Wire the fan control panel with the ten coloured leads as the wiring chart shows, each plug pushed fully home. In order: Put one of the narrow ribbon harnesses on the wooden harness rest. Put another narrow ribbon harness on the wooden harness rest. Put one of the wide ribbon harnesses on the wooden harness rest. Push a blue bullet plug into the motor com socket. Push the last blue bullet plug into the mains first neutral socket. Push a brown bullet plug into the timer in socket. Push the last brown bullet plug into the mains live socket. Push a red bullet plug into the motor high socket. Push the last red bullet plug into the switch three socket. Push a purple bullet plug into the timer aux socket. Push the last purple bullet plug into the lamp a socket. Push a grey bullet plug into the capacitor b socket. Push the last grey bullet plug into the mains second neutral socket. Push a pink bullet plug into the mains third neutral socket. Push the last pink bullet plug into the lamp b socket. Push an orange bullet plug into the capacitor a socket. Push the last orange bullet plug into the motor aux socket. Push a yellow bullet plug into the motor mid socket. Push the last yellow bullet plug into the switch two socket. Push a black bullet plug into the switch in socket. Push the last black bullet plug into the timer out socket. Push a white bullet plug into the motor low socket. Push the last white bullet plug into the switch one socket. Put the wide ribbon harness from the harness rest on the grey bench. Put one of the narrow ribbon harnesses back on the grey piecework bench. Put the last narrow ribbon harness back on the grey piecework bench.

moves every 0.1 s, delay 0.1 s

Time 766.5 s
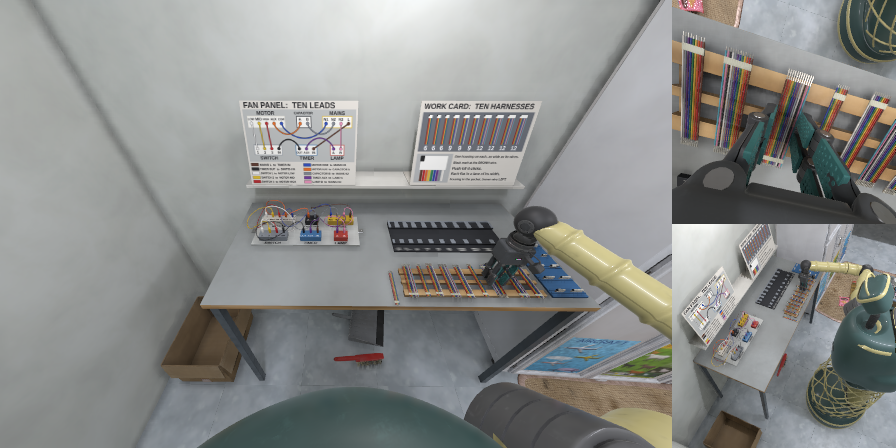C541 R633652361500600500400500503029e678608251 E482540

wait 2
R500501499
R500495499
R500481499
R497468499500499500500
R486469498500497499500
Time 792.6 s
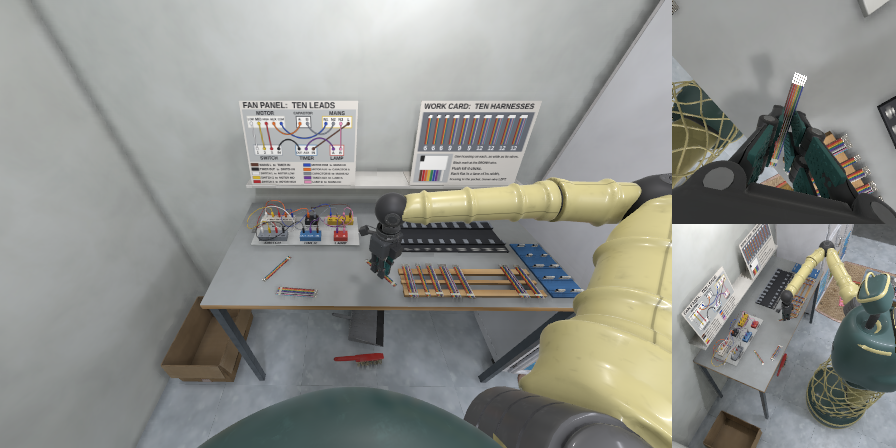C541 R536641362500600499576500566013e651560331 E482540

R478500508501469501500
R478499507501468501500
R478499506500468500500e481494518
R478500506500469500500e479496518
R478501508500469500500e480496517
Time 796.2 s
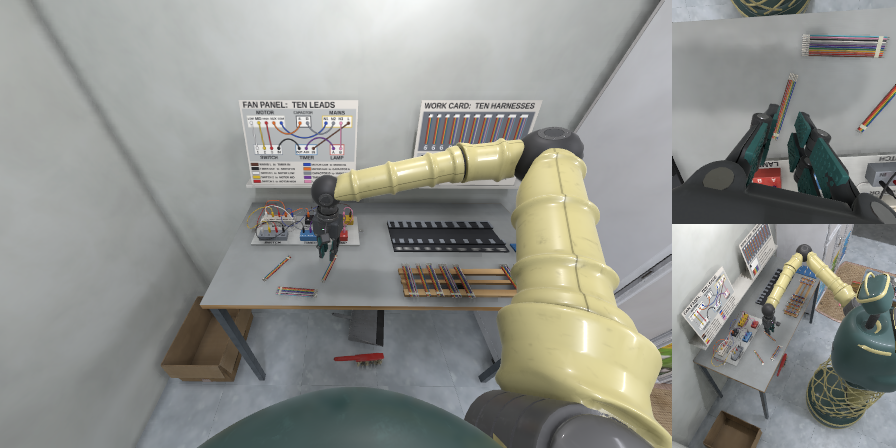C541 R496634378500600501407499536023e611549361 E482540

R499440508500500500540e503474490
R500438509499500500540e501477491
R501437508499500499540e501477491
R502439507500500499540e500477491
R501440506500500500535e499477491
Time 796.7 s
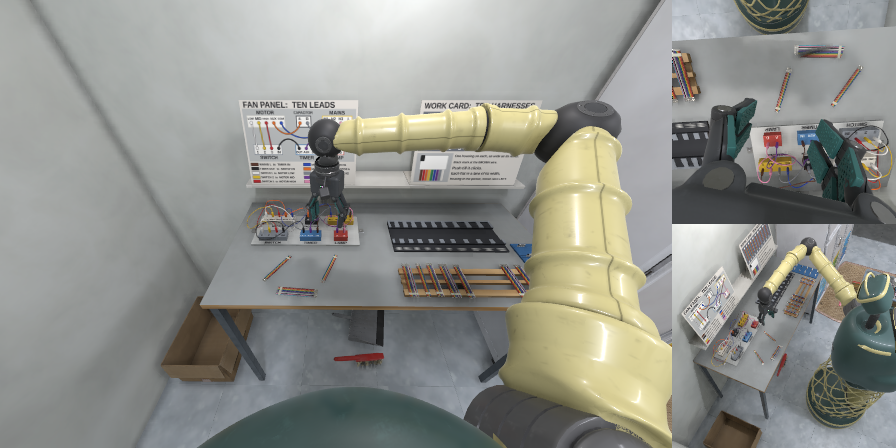C541 R496600382500600500407500536081e613536356 E482540

R500440507e497478492
R500440508e495479493
R500446508500500499500e493480494
R500454506e493482495
R499467504e494488497
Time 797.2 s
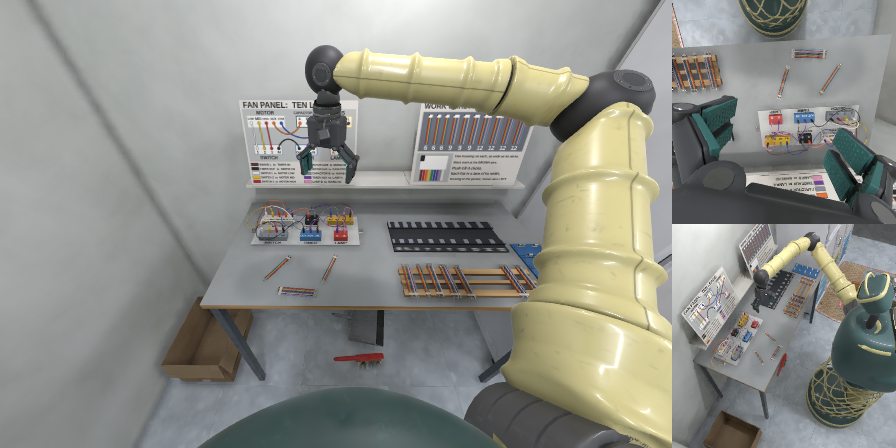C541 R497569386499600500407499536112e612524351 E482540

R499482502e496493498
R499494502
hold
hold
R500499499
hold
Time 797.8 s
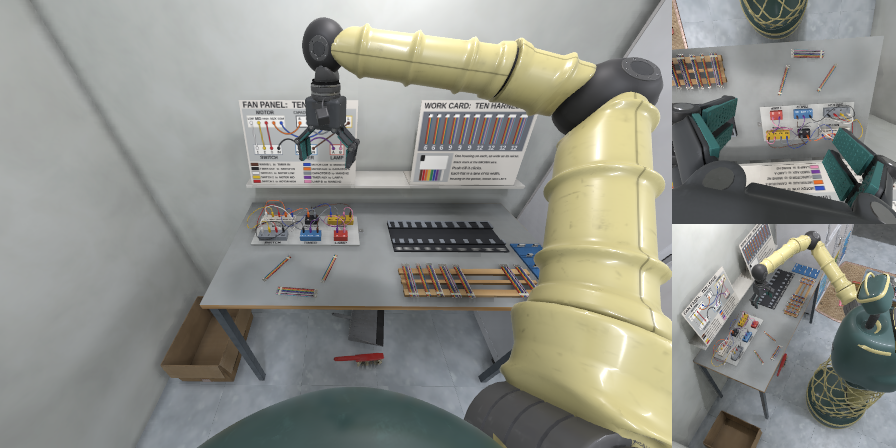C541 R497562387500600500407500536112e610521350 E482540

hold
hold
R499500500
hold
hold
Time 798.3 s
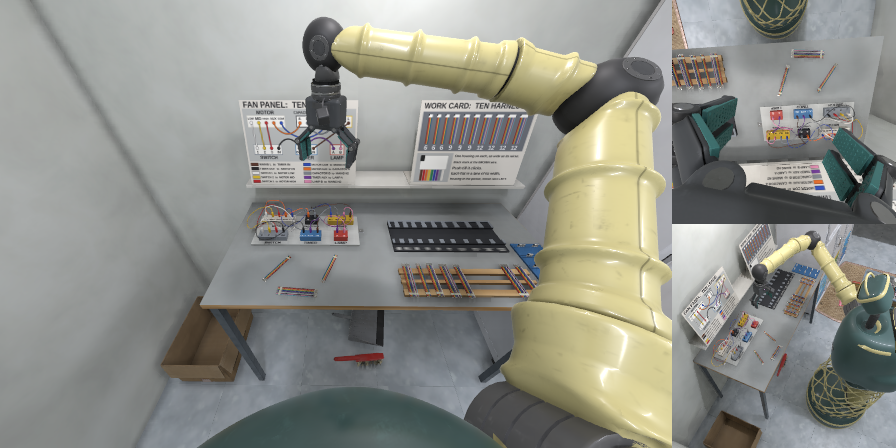C541 R497562387500600500407500536112e610520350 E482540

hold
hold
hold
hold
hold
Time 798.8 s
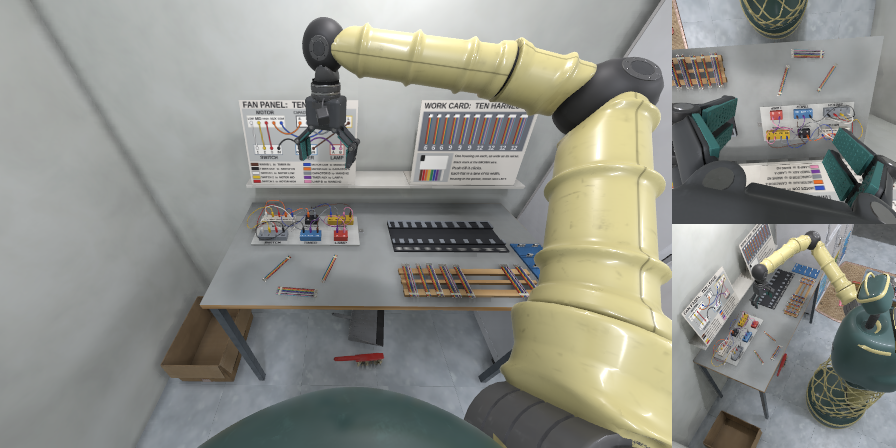C541 R497562387500600500407500536112e610520350 E482540

done
